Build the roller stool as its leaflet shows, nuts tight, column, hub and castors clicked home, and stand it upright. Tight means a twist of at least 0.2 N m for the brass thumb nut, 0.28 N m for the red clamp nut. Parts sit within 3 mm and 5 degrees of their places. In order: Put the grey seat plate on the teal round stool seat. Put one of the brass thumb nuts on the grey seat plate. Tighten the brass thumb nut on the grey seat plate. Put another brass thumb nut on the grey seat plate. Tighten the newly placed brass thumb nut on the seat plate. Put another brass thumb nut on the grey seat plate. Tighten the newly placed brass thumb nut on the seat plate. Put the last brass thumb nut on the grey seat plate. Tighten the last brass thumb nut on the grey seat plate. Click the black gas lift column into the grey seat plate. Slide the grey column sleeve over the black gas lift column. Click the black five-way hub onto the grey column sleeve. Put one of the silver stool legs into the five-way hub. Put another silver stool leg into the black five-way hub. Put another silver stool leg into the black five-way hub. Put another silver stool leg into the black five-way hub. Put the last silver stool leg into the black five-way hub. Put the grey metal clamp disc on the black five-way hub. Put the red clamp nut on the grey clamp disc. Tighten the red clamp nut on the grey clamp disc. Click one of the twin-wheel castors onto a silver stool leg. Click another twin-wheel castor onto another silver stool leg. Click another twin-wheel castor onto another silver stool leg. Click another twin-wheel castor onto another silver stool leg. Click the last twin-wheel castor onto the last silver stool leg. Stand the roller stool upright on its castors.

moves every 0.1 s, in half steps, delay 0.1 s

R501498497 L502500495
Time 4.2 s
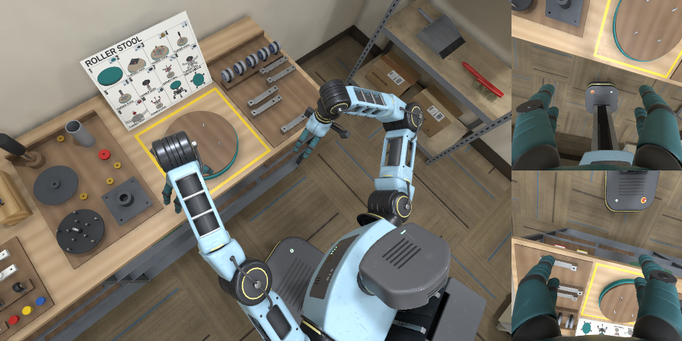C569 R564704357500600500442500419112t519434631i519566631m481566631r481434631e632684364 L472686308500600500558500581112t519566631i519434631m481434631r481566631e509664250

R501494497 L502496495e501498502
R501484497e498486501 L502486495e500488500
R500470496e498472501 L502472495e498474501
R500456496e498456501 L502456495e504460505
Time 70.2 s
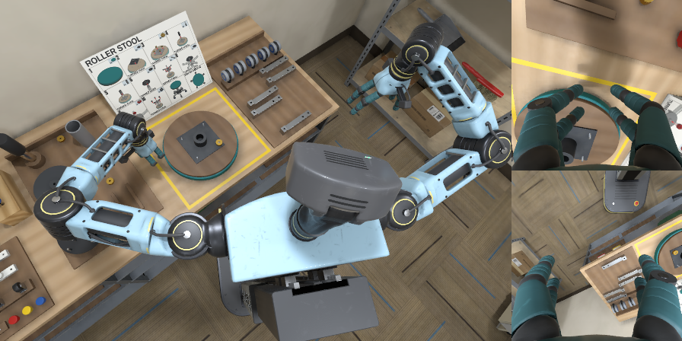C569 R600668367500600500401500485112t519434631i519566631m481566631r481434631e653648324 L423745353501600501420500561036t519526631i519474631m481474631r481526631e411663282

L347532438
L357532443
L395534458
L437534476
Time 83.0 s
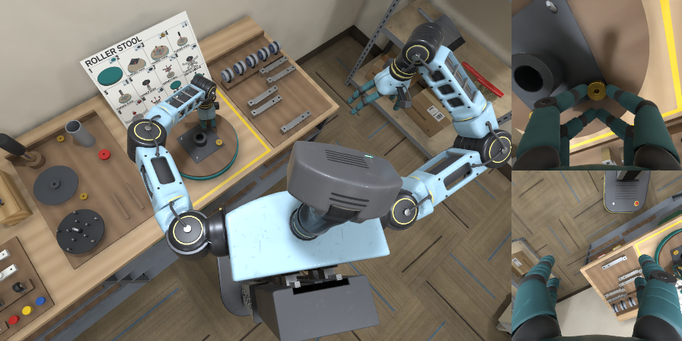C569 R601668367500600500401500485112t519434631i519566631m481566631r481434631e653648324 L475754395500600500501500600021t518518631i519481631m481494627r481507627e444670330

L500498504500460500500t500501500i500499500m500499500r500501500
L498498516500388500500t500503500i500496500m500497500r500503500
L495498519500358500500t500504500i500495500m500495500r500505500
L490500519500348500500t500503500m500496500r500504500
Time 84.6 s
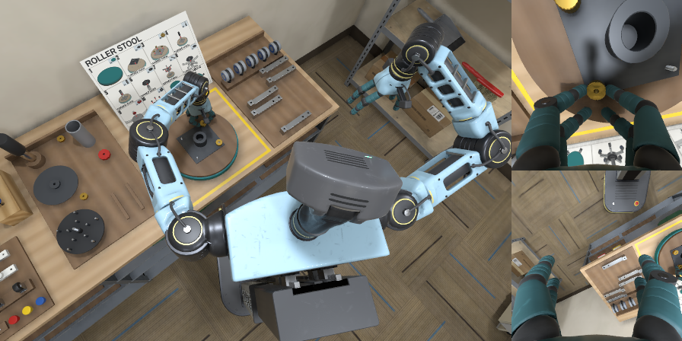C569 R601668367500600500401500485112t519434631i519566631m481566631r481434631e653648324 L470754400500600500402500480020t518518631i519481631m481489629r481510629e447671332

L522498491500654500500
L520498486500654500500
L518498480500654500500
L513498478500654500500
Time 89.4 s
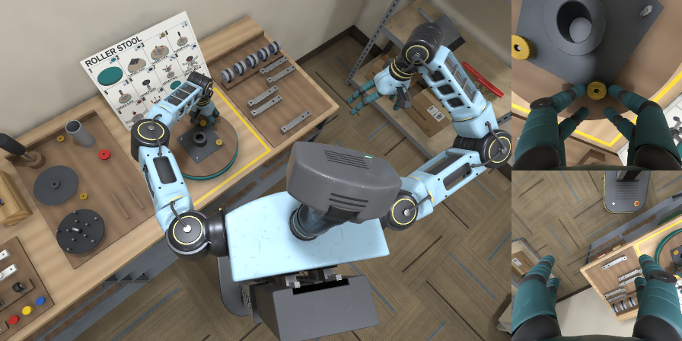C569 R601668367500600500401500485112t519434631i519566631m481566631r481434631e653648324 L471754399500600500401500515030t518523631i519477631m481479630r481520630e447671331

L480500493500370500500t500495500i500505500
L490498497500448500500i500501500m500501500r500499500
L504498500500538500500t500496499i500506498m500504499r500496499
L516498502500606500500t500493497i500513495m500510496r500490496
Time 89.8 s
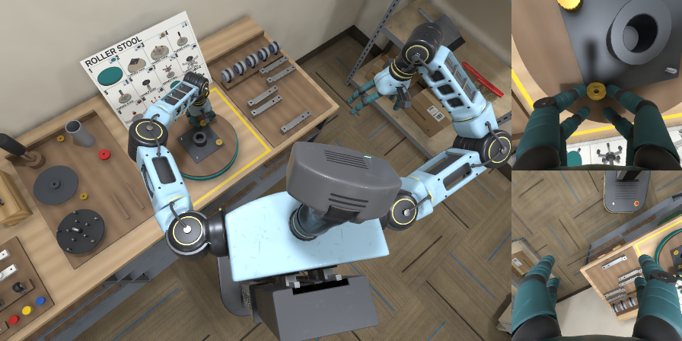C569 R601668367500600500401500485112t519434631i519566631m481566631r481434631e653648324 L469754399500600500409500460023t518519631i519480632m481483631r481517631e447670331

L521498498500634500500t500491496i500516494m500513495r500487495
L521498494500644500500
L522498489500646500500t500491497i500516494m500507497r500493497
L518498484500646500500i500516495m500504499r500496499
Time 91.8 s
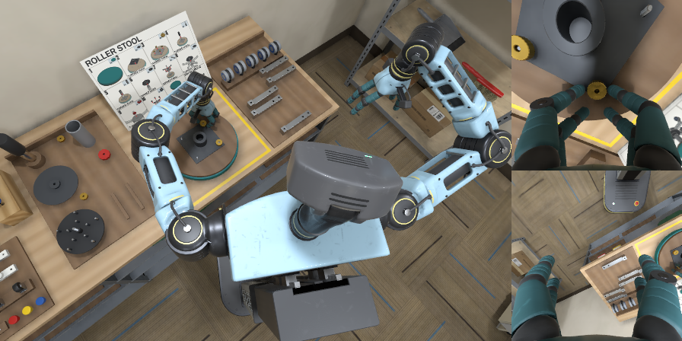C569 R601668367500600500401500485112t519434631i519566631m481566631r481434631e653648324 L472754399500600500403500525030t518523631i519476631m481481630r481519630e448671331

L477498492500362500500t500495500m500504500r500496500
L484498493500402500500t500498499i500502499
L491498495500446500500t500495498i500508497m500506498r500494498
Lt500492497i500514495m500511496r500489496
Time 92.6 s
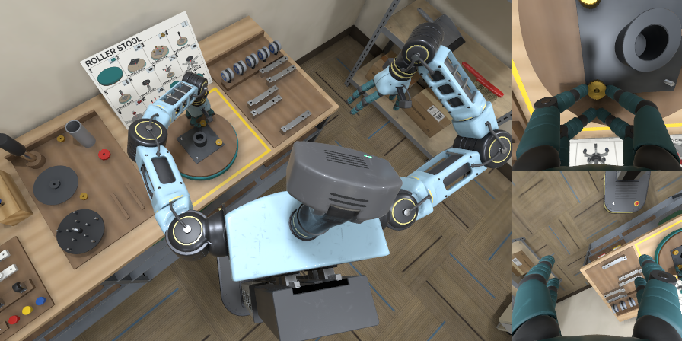C569 R601668367500600500401500485112t519434631i519566631m481566631r481434631e653648324 L468754399500600500418500443020t518518631i519482631m481493628r481506628e446670331

L509498501500570500500
L516498502500612500500
L522498500500636500500
L522498496500644500500t500492498i500514495m500503499r500497499
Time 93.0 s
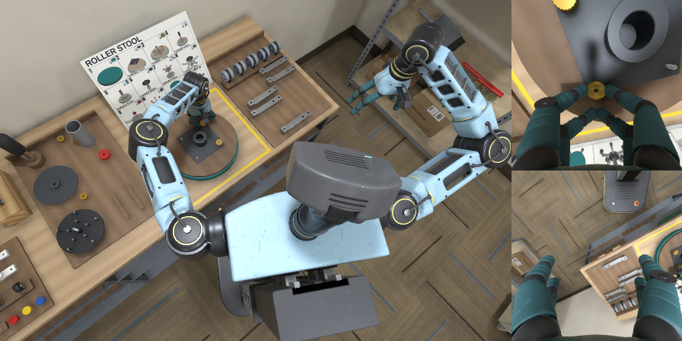C569 R601668367500600500401500485112t519434631i519566631m481566631r481434631e653648324 L470754400500600500402500481020t518517631i519482631m481494628r481506628e447671332

L522498491500646500500
L521498487500646500500
L517498483500646500500i500513495m500502499r500498499
L513498480500646500500t500493497i500512496m500501499r500499499
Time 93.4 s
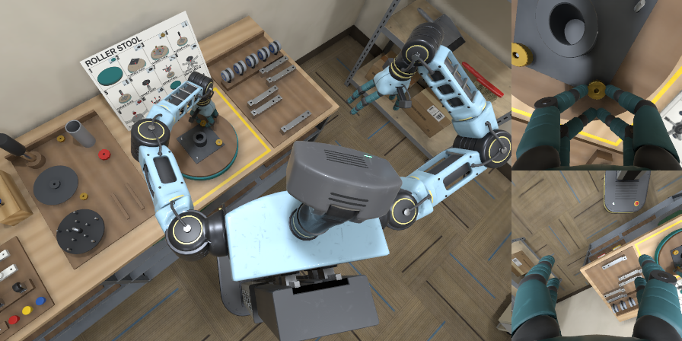C569 R601668367500600500401500485112t519434631i519566631m481566631r481434631e653648324 L473754399500600500421500561020t518518631i519482631m481493628r481507628e447671331

L508498477500646500500i500511497m500501500
L505498474500646500500t500493498i500510497r500499500
L500498474500646500500i500512496m500502499r500498499e484494491
L497498482500594500500t500496499i500506498m500501499r500499500e493492498
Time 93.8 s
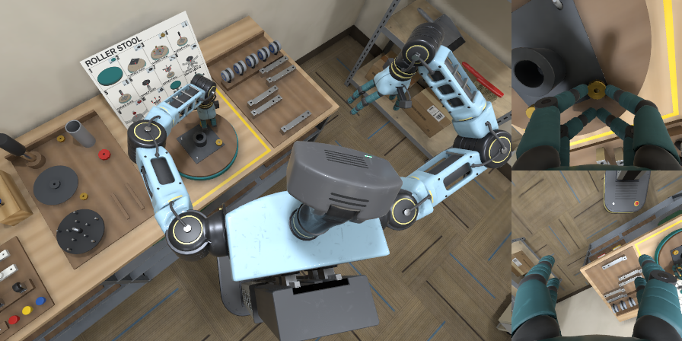C569 R601668367500600500401500485112t519434631i519566631m481566631r481434631e653648324 L475754395500600500494500600020t518518631i519482631m481493628r481507628e444671330

L499498496500502500500t500499500i500499500m500500499r500500499
L498498512500416500500t500502500i500497500m500498500r500502500
L497500519500368500500t500504499i500495500m500496500r500504500
L495500519500350500500t500505500i500495500m500489502r500510502
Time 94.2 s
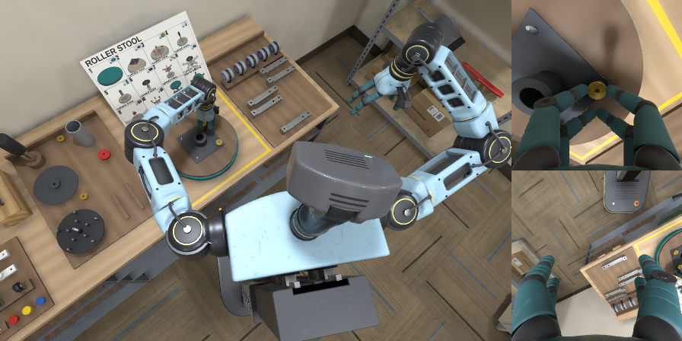C569 R601668367500600500401500485112t519434631i519566631m481566631r481434631e653648324 L475754395500600500493500600024t518520631i519480631m481492628r481508628e446670331

L490500517500346500500t500505499m500488502r500512502
L484498515502346499500t500501500i500499500m500489502r500511502
L481498512502346499500m500493502
L477500507500346500500r500504501
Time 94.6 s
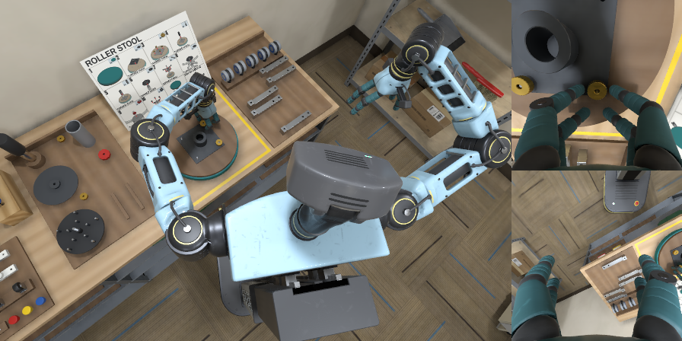C569 R601668367500600500401500485112t519434631i519566631m481566631r481434631e653648324 L473754399500600500418500558032t518524631i519476631m481480630r481520630e447671332

L477500503500346500500r500503501
L475500497500346500500t500496500i500506500m500504500r500497501
L477498490500346500500m500505500
L484498491500400500500t500496500i500506500m500505500r500496500
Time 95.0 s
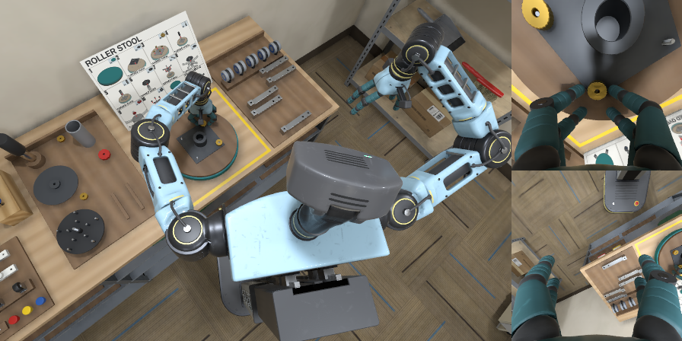C569 R601668367500600500401500485112t519434631i519566631m481566631r481434631e653648324 L469754399500600500404500472027t518522631i519478631m481479631r481521631e446671331

L499498496500494500500t500496500i500505500m500504500r500495500
L512498502500582500500t500496500i500501499
L519498503500630500500t500498499i500506498m500503499r500496499e519500510
L523500499500648500500t500495498i500512496m500508497r500492497
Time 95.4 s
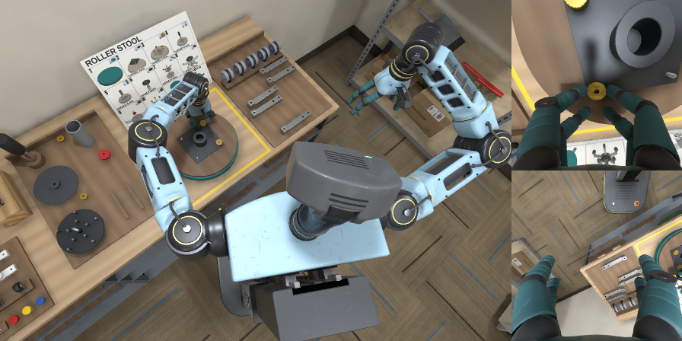C569 R601668367500600500401500485112t519434631i519566631m481566631r481434631e653648324 L469754399500600500408500461022t518519631i519480632m481484631r481517631e446671331

L524498495500654500500t500491497i500517494m500513495r500488495
L522498489500654500500t500491497
L519498484500654500500t500490497i500517494m500508497r500492497
L516498481500654500500
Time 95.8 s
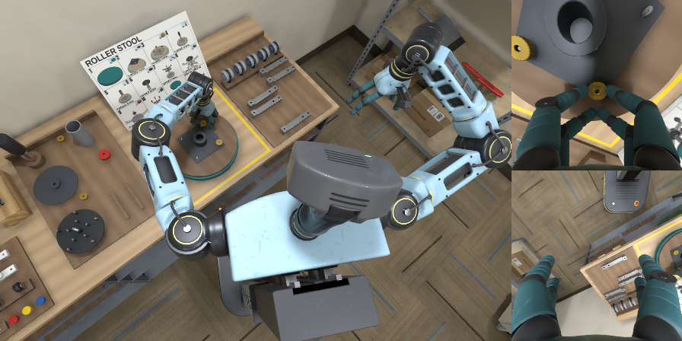C569 R601668367500600500401500485112t519434631i519566631m481566631r481434631e653648324 L473754399500600500411500546020t518519631i519482631m481494627r481507627e448671332

L511498479500654500500
L508498476500656500500
L502498473500654500500
Lt500495498i500508497m500502499r500498499
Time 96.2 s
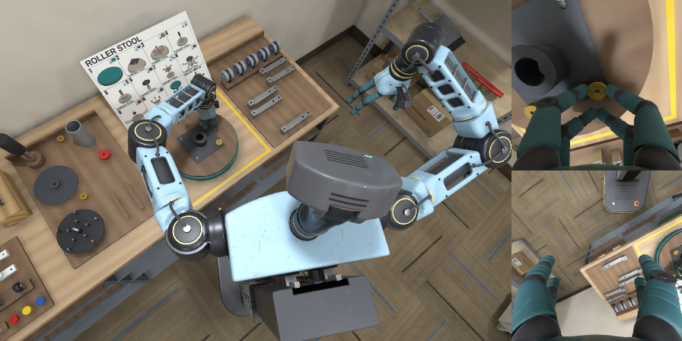C569 R601668367500600500401500485112t519434631i519566631m481566631r481434631e653648324 L475754395500600500491500600020t518518631i519482631m481494627r481507628e445671330

L501498497500506500500t499500500i500500499m500501500r500501500
L500498511500418500500t500502500i500498500m500498500r500502500
L498498518499368498500t500504500i500496500m500496500r500504500e522500513
L495498519500352500500t501506500i500495500m500489501r500510501
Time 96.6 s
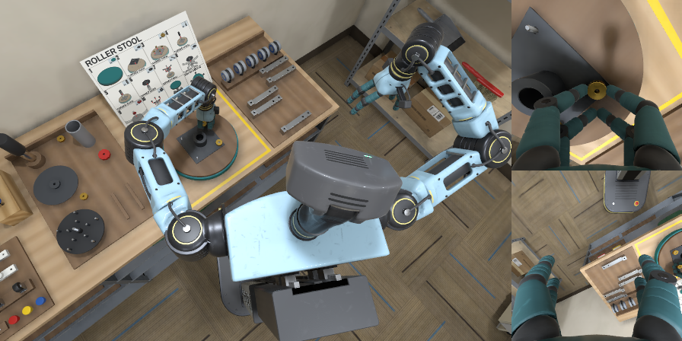C569 R600668367500600500401500485112t519434631i519566631m481566631r481434631e653647324 L475754395500600500503500600023t518520631i519481631m481493628r481508628e445671330

L488498518502348499500t501506500m500488503r500511503
L483498517502346499500t500501500i500498500m500489503r500511503
L479498513502346499500t500498500m500492502
L477498507500346500500r500505501
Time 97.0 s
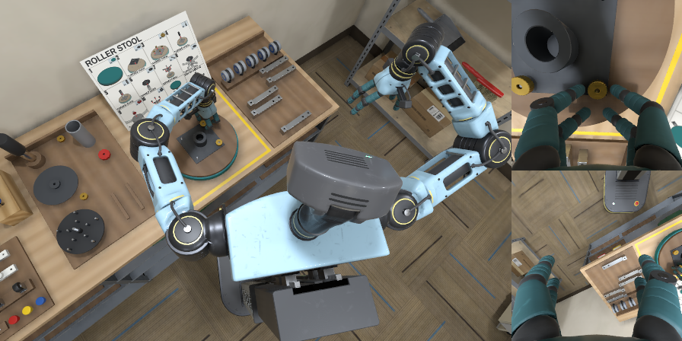C569 R601668367500600500401500485112t519434631i519566631m481566631r481434631e653648324 L473754399500600500418500558033t519525631i519476631m481481630r481519630e448671332

L475498501500346500500
L475500497500346500500t500495500i500506499m500504500r500496500
L476500492500346500500m500504500
Lt500495500
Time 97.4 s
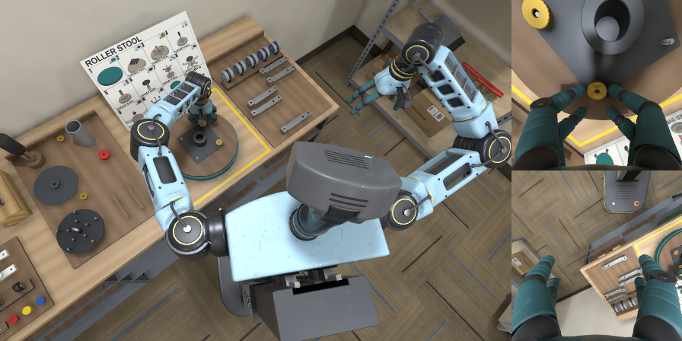C569 R601668367500600500401500485112t519434631i519566631m481566631r481434631e653648324 L469754399500600500404500472026t519521631i519478631m481480631r481521631e447671331

L499498496500494500500t500501500i500499500m500504500r500496500
L512498502500582500500t500498499i500504499m500502499r500497499
L520498503500632500500t500494498i500510497m500507497r500493497
L523498499500648500500t500490497i500515495m500512496r500488495
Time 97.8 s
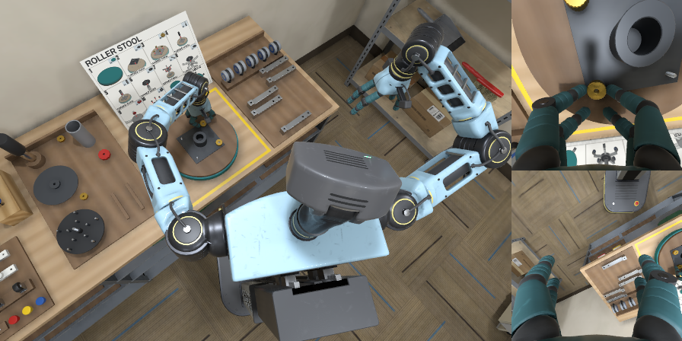C569 R601668367500600500401500485112t519434631i519566631m481566631r481434631e653648324 L469754399500600500408500461025t519520631i519479631m481483630r481516631e446671331

L524498495500652500500t500490497i500515495m500511496
L522500489500654500500t500490497r500492497
L519498484500654500500i500514495m500504499r500496499e501494502
L515498479500654500500
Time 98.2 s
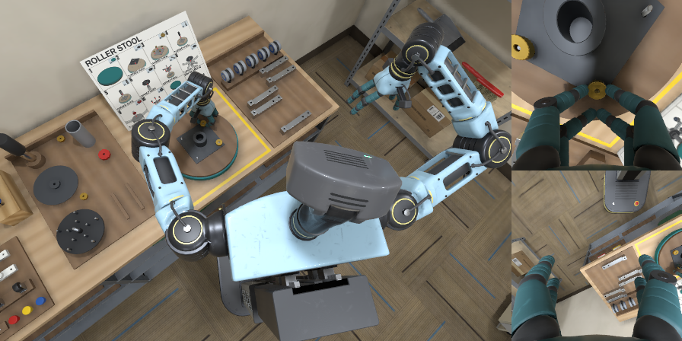C569 R601668367500600500401500485112t519434631i519566631m481566631r481434631e653648324 L473754399500600500417500555020t519518631i519482631m481493627r481506627e447671332

L512498476500654500500
L507498474500654500500
L502498473500654500500
Lt500495499i500507498m500501500r500499500
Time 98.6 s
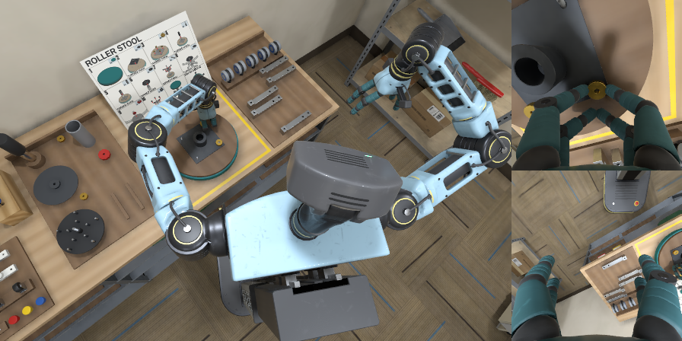C569 R601668368500600500401500485112t519434631i519566631m481566631r481434631e653648324 L475754395499600500491500600020t519518631i519482631m481493627r481506627e445670330

L499498496500506500500t499500500i500499500m500500499r500500499
L500498511500418500500t500502500i500498500m500498500r500502500
L498500518500368500500t500504500i500496500m500496500r500504500
L495500519500352500500i500496500m500496501r500504501
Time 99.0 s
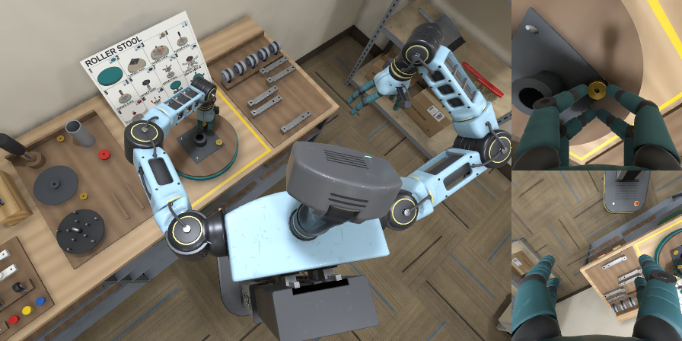C569 R601668367500600500401500485112t519434631i519566631m481566631r481434631e653648324 L475754395500600500493500600025t519521631i519480631m481492627r481508627e446671331

L488500518500348500500t500503500
L482498516502346499500t500501500i500499500m500492502r500508502
L479498513502346499500m500490502r500510502e511498506
L477498507502346499500m500491502r500510502
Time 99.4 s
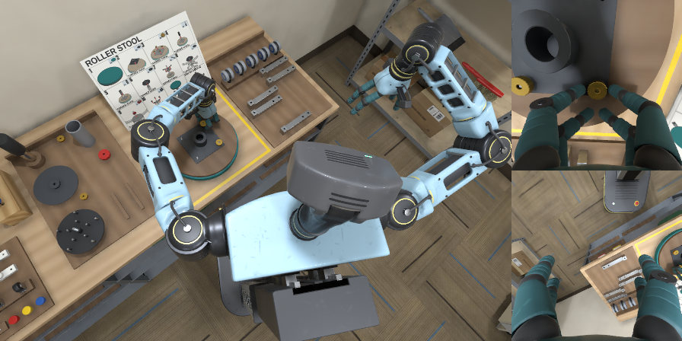C569 R601668367500600500401500485112t519434631i519566631m481566631r481434631e653648324 L473754399500600500418500558031t519524631i519477631m481486629r481514628e448671332

L475498501502346499500m500493502r500507502
L475498497500346500500t500495500i500505500m500502501r500499502
L477498492500346500500m500503501r500498501
L481498490500372500500t500495500m500504500r500496500
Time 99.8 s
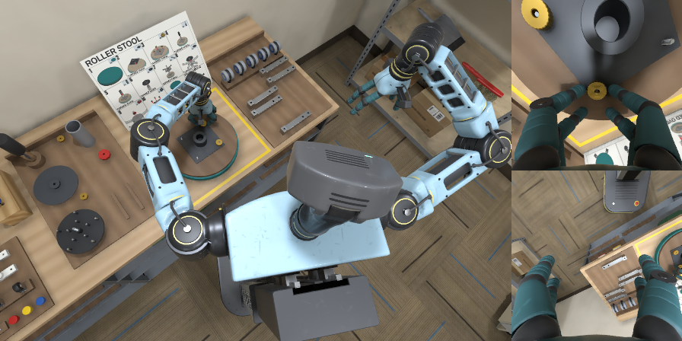C569 R601668367500600500401500485112t519434631i519566631m481566631r481434631e653648324 L469754399500600500404500472026t519521631i519479631m481480631r481520631e447671331

L488498492502420499500t500495500i500505500m500504500r500496500
Lt500498499i500503499m500503499r500497499
Lt500494498i500509497m500508497r500492497
Lt500491496i500514494m500512495r500488495
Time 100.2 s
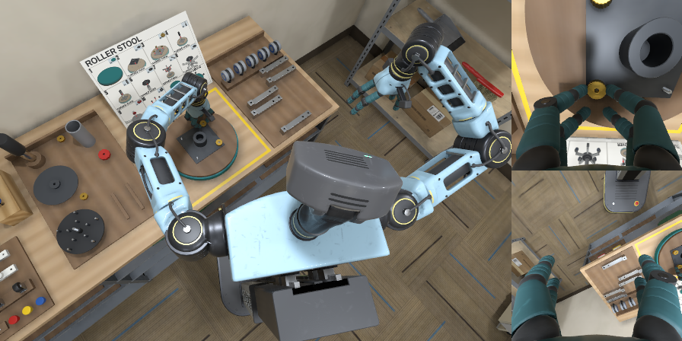C569 R601668367500600500401500485112t519434631i519566631m481566631r481434631e653648324 L468754398500600500426500433022t519519631i519481631m481484630r481516630e445670330

Li500515495r500489496
L501498497500508500500t500490497i500515495m500508497r500492497
L507498502500548500500t500490497
L512498504500596500500
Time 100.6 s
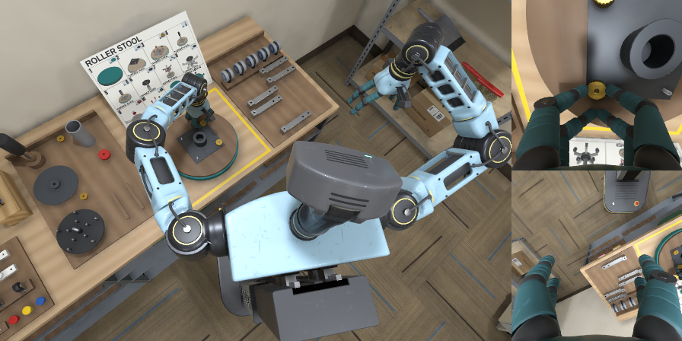C569 R601668367500600500401500485112t519434631i519566631m481566631r481434631e653648324 L468754398500600500426500433020t519518631i519482631m481493627r481507627e445670330

L519498505500632500500
L522498502500648500500
L525498497500652500500
L522498491500654500500
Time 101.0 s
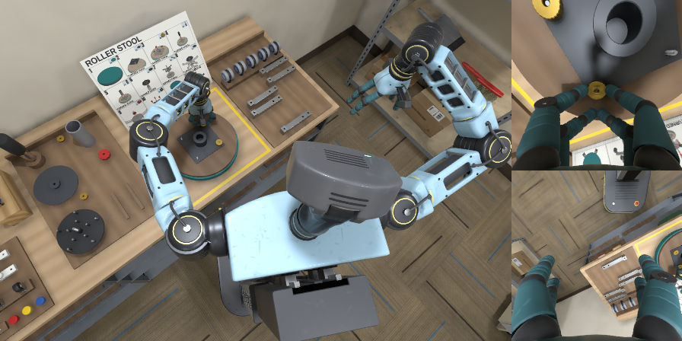C569 R601668367500600500401500485112t519434631i519566631m481566631r481434631e653648324 L471754400500600500400500502020t519518631i519482631m481494627r481507627e447671331

L520498486500654500500
L519498482501654502500
L515498477501654502500e493492498
L509498475500654500500
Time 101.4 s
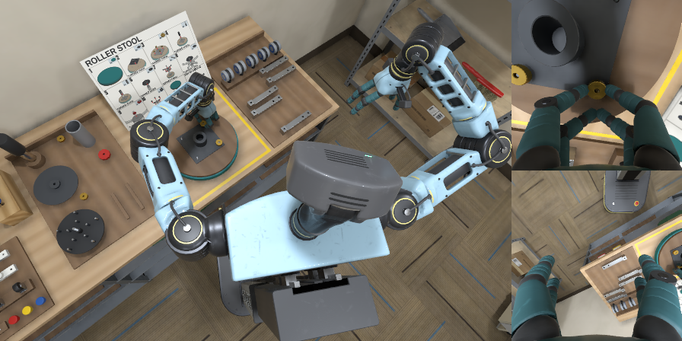C569 R601668368500600500401500485112t519434631i519566631m481566631r481434631e653648324 L474754398500600500431500572020t519518631i519482631m481494627r481507627e447672331

L504498473500654500500
L499498477500638500500t500492498i500511496m500502499r500497499
L500498489500554500500t500497499i500504499m500501500r500499500
L500498504500460500500t500501500i500499500m500499500r500501500
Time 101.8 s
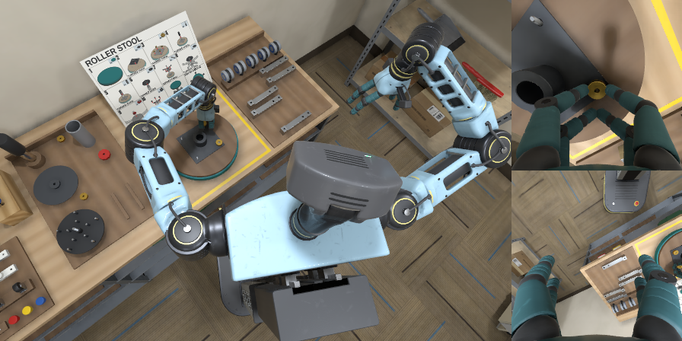C569 R601668367500600500401500485112t519434631i519566631m481566631r481434631e653648324 L475754394500600500511500599020t519518631i519482631m481494627r481507627e444670330

L500498515500388500500t500503500i500497500m500497500r500503500
L495500519500358500500t500505500i500495500m500495500r500505500
L490500519500348500500
L485500517500346500500t500502500m500495501r500505501
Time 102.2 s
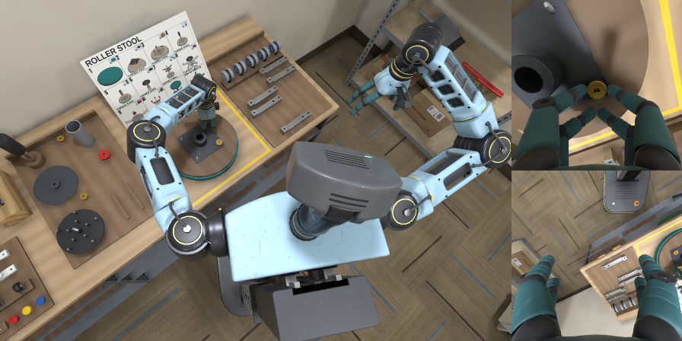C569 R601668367500600500401500485112t519434631i519566631m481566631r481434631e653648324 L475754396500600500471500596027t519522631i519479631m481491627r481509627e446671331

L484500513500346500500i500499500m500492502r500508502
L480500508500346500500m500491503r500509503e511498506
L476498505502346499500m500491503r500508503
L474498500502346499500t500495500i500505500m500500502r500499502
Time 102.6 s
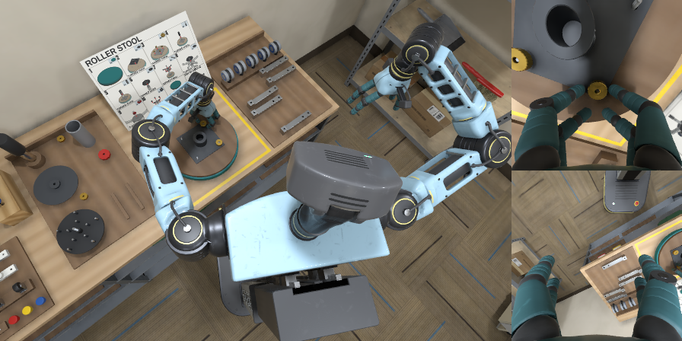C569 R601668367500600500401500485112t519434631i519566631m481566631r481434631e653648324 L473754399500600500407500538031t519524631i519476631m481483629r481517629e448672332

L476498494502346499500r500497501
L479500489500362500500t500495500i500505500r500496500
L491498495500444500500t499500500i500505500m500503500r500497500
L504498500500540500500t500497499i500505499m500503499r500496499
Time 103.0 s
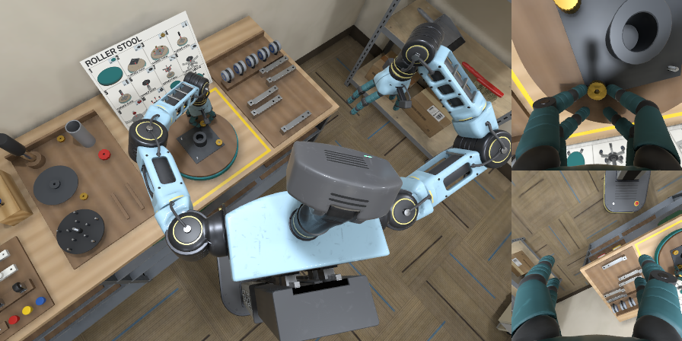C569 R601668367500600500401500485112t519434631i519566631m481566631r481434631e653648324 L468754399500600500415500447023t519519631i519480631m481483631r481517631e446670331

L517498504500612500500t500494498i500510497m500508497r500491497
L522498502500642500500t500490496i500515494m500513494r500487494
L523498497500652500500m500511495r500489495
L522498491500654500500t500489497i500515494m500508497r500492497
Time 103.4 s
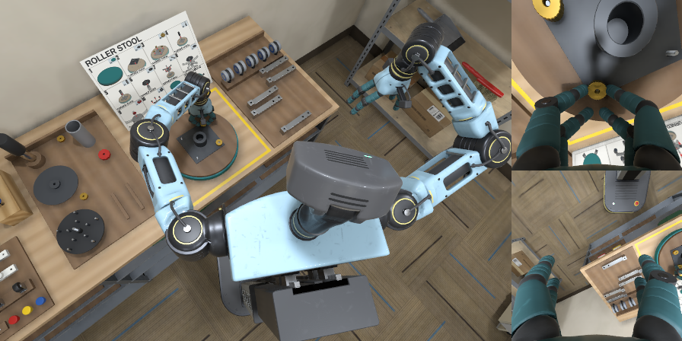C569 R601668368500600500401500485112t519434631i519566631m481566631r481434631e653648324 L471754400500600500400500502020t519519631i519482631m481492627r481507627e448671332

L520498486500654500500r500496499
L519498482500654500500t500490497
L515498477500654500500
L509498475500654500500e490490497
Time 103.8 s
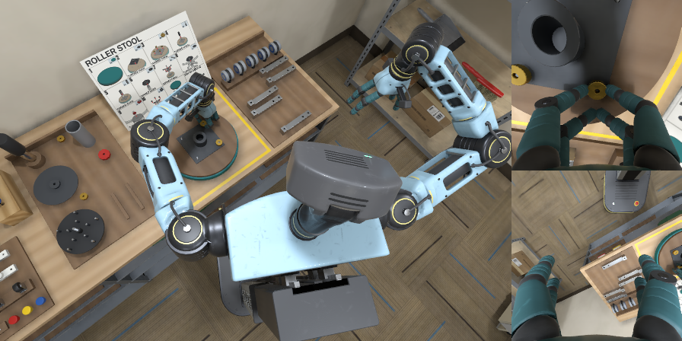C569 R601668367500600500401500485112t519434631i519566631m481566631r481434631e653648324 L474754398500600500439500579020t519518631i519482631m481493627r481506628e446672331

L505498474500656500500e487492494
L501498476500638500500t500492498i500511496m500503499r500497499
L500498489500554500500t500497500i500504499m500501500r500499500
L500498504500460500500t500501500i500499500m500499500r500501500
